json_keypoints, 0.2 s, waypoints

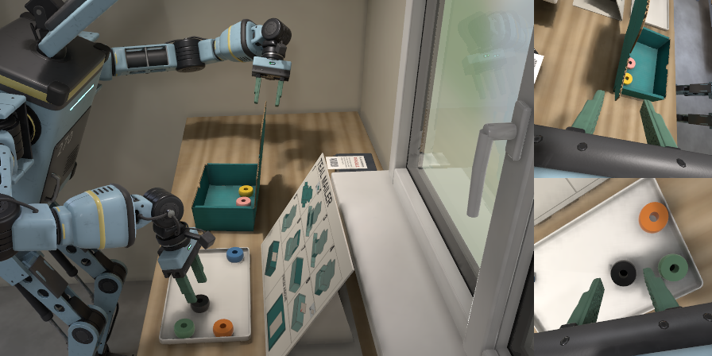R 511 -405 60, 26 -4 -97, -16 -99 0, 55. L 625 197 245, -11 -62 -78, -99 -2 15, 50. Base. Camera 753 -1312 876, -8 86 -51, 100 8 -2
{"right": {"points": [480.4, -400.3, 176.3, 517.1, -368.3, 60.4, 505.3, -442.5, 60.5]}, "left": {"points": [637.8, 271.3, 338.8, 589.9, 196.4, 250.8, 659.5, 197.8, 240.0]}, "base": [0.0, 0.0, 0.000]}

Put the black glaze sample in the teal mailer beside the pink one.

{"right": {"points": [480.9, -399.4, 157.3, 517.6, -367.4, 41.4, 505.8, -441.7, 41.5]}, "left": {"points": [637.8, 271.4, 338.7, 589.9, 196.4, 250.7, 659.5, 197.8, 239.9]}, "base": [0.0, -0.1, 0.000]}
